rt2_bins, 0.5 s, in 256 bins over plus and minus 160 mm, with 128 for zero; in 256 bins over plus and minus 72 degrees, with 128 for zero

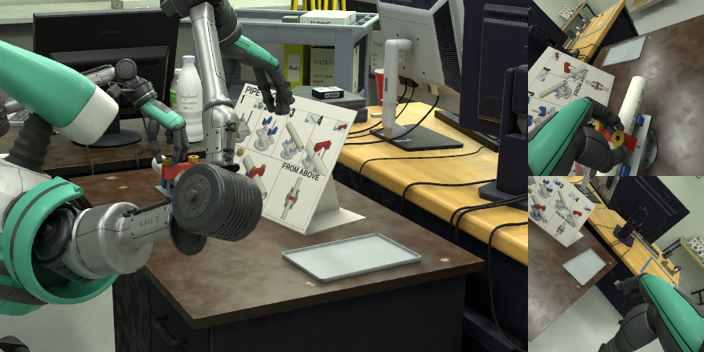R 429 -286 385, 0 0 -100, 100 0 0, 96, tips 15 -12 123, 21 106 124, 4 106 125, -13 107 122, -28 104 102. L 638 266 146, 0 0 -100, -54 84 0, 21, tips 15 -28 124, 24 -64 126, 7 -65 126, -10 -40 66, -22 -39 60. Base. Camera -452 -1378 700, 62 73 -29, 77 -64 0

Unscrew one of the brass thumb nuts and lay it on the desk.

0 128 128 128 128 128 128 0 128 128 128 128 128 128 128 128 128 128 128 128 128 128 128 127 127 128 128 128 231 248 129 114 123 127 136 125 128 136 125 128 128 124 129 128 124 128 128 128
